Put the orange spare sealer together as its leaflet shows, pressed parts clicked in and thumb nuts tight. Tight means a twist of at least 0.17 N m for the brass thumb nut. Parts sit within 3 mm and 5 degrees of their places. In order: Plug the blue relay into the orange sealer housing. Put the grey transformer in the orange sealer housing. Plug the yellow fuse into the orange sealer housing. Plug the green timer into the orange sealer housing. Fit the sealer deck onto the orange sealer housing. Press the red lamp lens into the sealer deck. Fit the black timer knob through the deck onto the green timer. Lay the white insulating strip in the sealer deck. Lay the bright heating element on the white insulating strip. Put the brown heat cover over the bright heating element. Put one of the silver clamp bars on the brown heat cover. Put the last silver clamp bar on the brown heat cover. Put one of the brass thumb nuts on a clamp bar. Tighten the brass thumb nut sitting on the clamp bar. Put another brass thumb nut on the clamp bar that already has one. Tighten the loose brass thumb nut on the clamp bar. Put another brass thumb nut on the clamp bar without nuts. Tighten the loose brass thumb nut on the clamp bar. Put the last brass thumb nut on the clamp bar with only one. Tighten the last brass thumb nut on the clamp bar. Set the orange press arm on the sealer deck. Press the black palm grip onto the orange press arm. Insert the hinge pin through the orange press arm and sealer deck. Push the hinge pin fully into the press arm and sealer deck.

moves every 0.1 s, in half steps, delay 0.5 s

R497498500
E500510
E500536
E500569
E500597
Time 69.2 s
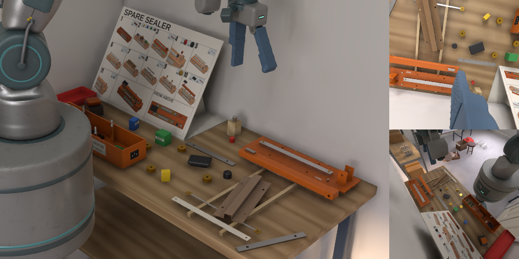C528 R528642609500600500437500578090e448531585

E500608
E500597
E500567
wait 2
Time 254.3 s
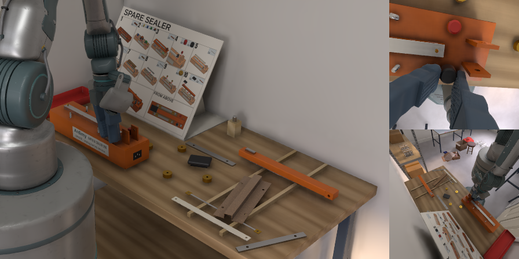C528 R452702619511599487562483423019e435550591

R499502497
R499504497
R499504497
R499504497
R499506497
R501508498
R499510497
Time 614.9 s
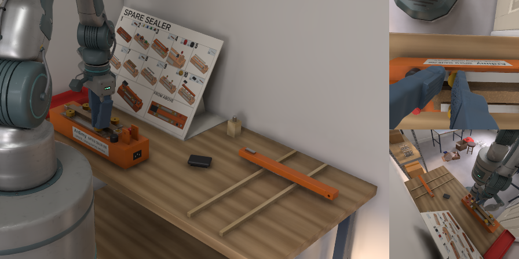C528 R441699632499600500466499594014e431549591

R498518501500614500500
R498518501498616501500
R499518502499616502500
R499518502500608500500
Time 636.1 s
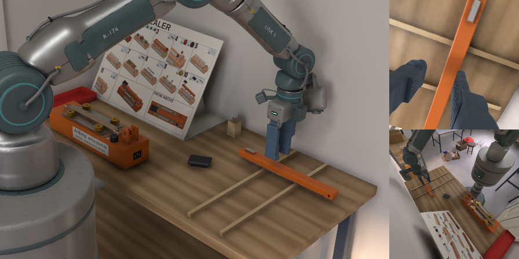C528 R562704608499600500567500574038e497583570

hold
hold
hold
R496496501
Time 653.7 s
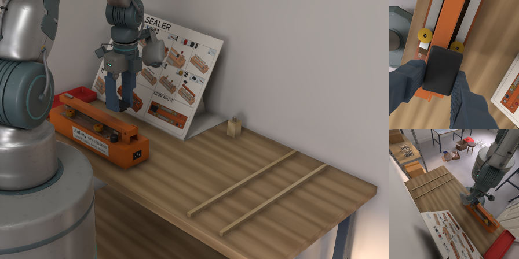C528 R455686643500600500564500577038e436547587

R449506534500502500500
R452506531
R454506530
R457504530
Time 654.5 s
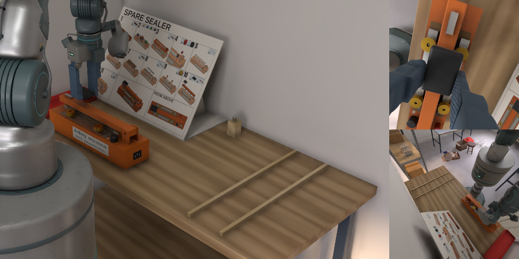C528 R432688659500600499569500572038e424552596

R500496497
hold
hold
R497498500
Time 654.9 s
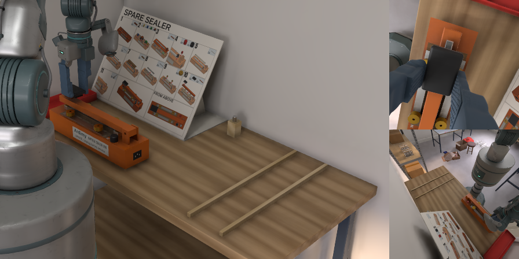C528 R425689665500600500569500573038e420555599

R494498503
R491500505
R488500508
R488500508
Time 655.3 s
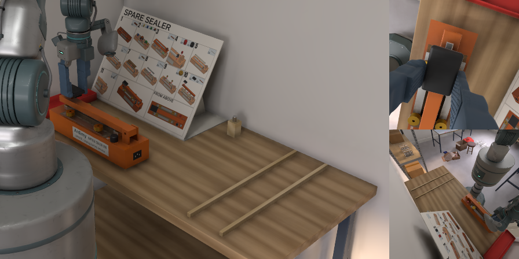C528 R425689665500600500569500573038e420555599

R488500508
R490500507
R493498504
hold
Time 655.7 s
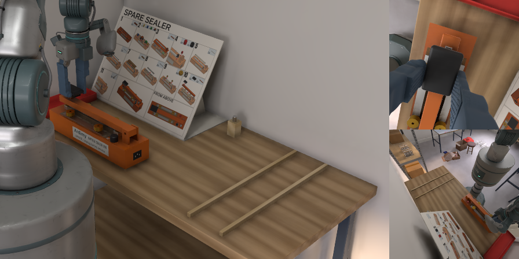C528 R424690666500600500569500573038e420556600

hold
hold
R499500499
R497500497
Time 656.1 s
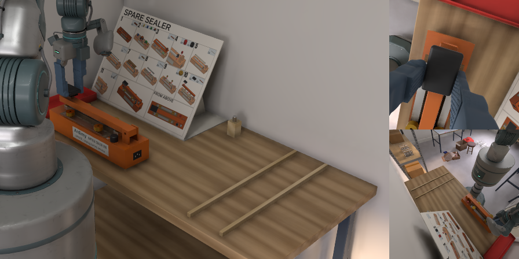C528 R422690668500600500569500573038e419557601

R497502497
R497502497
R500504497
R500504497
R500504497
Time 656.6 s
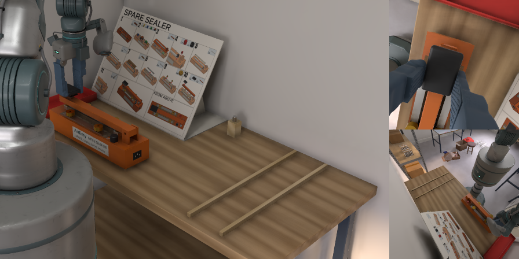C528 R421691668500600500569500573038e418558601

R500502497
hold
hold
hold
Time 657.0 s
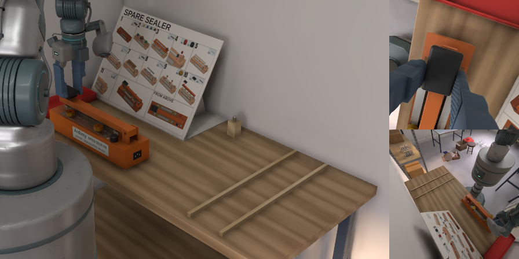C528 R421692668500600500569500573038e418559602

hold
R499498499
R499500499
R499502499
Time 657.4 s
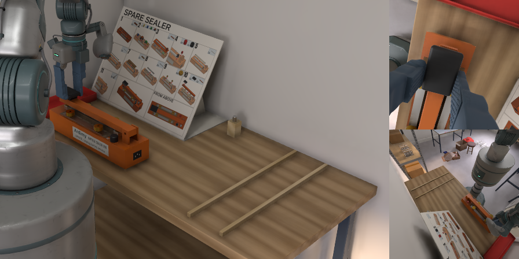C528 R421693668500600500569500573038e418559602

R499504499
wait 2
R497504497
R499506496
R499510496
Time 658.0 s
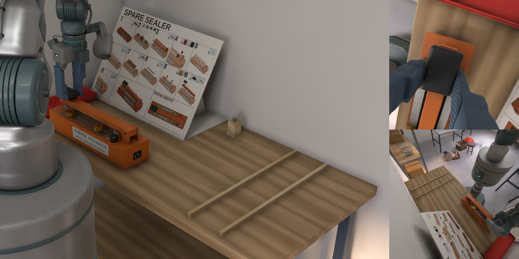C528 R421693668500600500569500573038e419559603

R499512496
R499514496
R499516496
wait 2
R499512496
R500508497
R499504496
R499500496
R499496496
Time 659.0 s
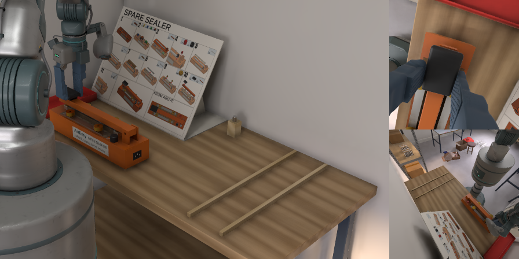C528 R421693668499600500569501573038e419560603

R499492496
hold
hold
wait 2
R500498497
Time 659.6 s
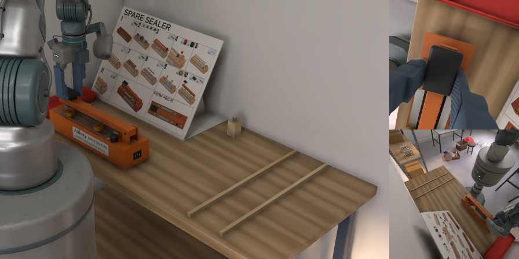C528 R421693668500600500569500573038e418559602

R500502497
hold
hold
hold
R502500496
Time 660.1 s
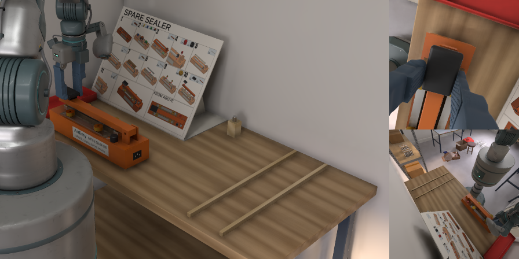C528 R421693668499600501569500573038e418559602

hold
hold
R502498496
R502496496
hold
R502498496
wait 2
R500498497500500500514
R500498497500500500509
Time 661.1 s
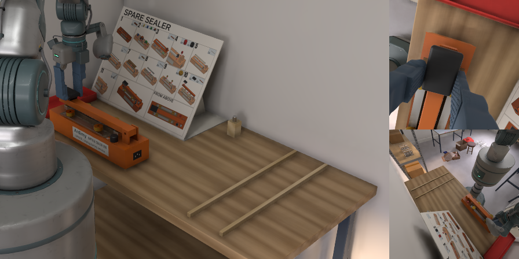C528 R421693668500600500569500573038e419559602

hold
hold
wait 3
R501496499
R503492500
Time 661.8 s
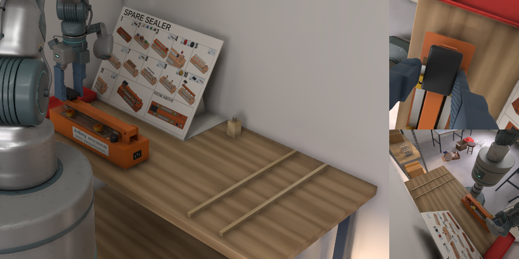C528 R421693668499600500569500573047e419559602

R504486502
R501484501
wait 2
R500498497
hold
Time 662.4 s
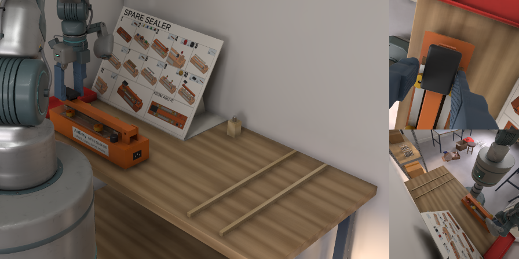C528 R422692668499600500569500573047e419559602

R500494497
R500484497e500492503
R500472497e500478503
R500458497e500464503
R500448497e499458501
R500444497e500454500
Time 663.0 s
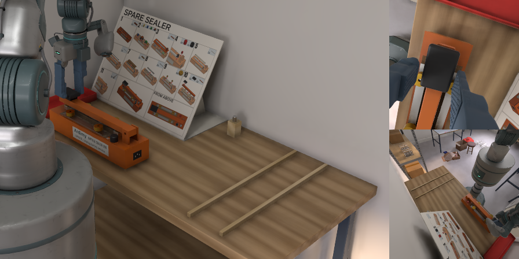C528 R422691669499600500569500573047e419558602

R500448497e499456501
R500452497e500458503
R500452497e500458503
R499452496e500458503
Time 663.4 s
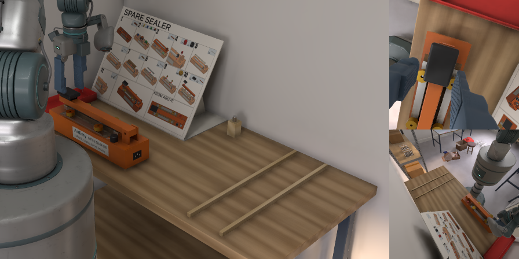C528 R422685669500600500569500573047e419551601

R499452496e500458503
R500452497e500460503
R500454497e500462503
R500458497e498464504
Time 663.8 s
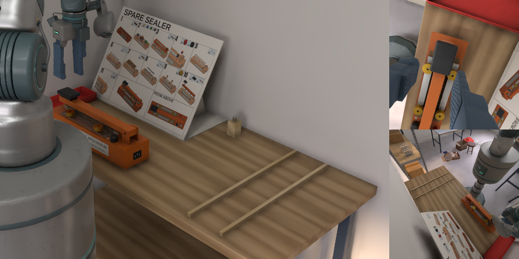C528 R422675669500600500569500573047e419541601

R500458497e498462504
R499454499e498460504
R500456497e500462506
R499468496e500468508
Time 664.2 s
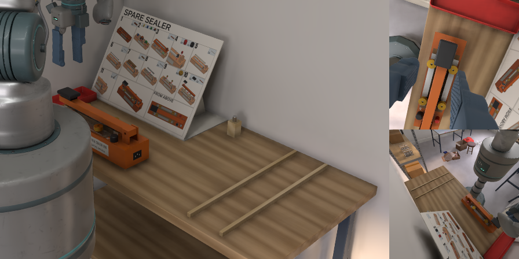C528 R422666669500600500569500573047e419534601

R499484496
R500494497
hold
hold
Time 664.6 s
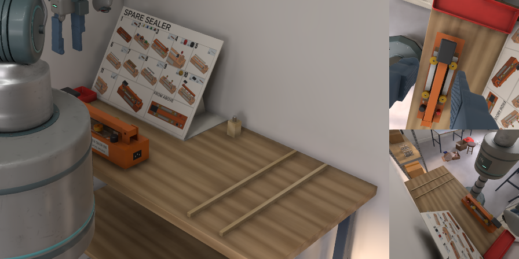C528 R422657669500600500569500573047e419523601

hold
R512498483503502503500
R526502470504506507503
R548504452507510513500
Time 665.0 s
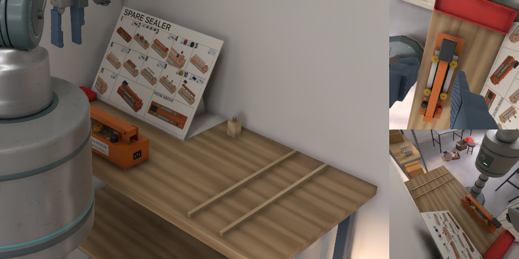C528 R422654669499600500569501573047e419521602

R562506440508512517497
R569508436510514518500
R571512438510516518494
R573514445512516517500
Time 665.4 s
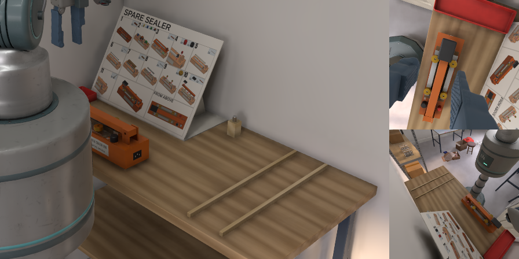C528 R423654667498600501569501572047e421520600

R575516448511514515500
R578516450511514515500
R580518454512514514497
R581520459512516514500
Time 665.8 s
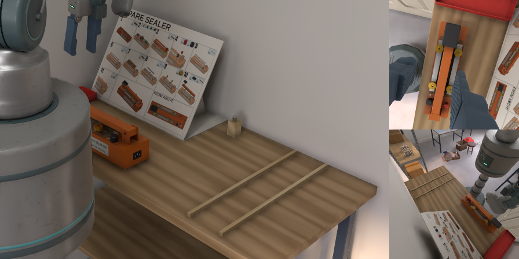C528 R436656656487599508575505565044e434516595

R583522463515516513500
R584520468515516513500
R585522471516516512500
R583522477515516509500
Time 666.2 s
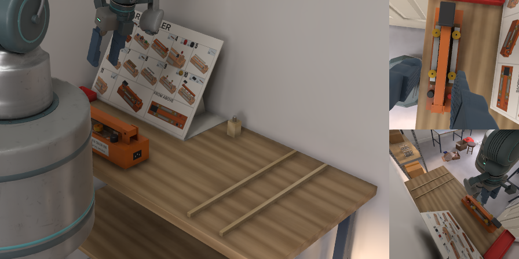C528 R452660646477596518581509557042e449517590

R583524482516518509497
R582524489518518509500
R579526492518518509495
R578526497519518506500
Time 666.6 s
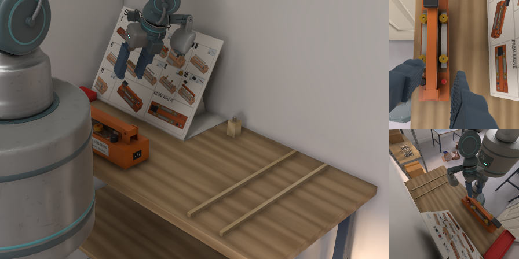C528 R470665639470590530586512549041e465522585

R575526502517520505500
R570526507518520502500
R568524512518520502500
R564524515520520502500
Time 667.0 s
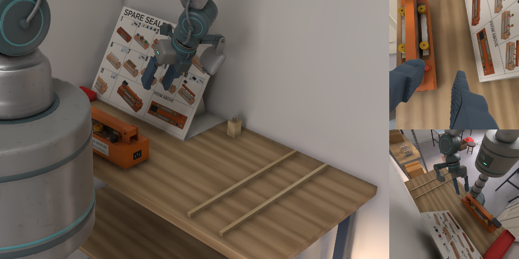C528 R487671636468584544591514539036e480531580

R562526518520520501497
R559526521518520500500
R554524526518520499496
R548522527518520499500
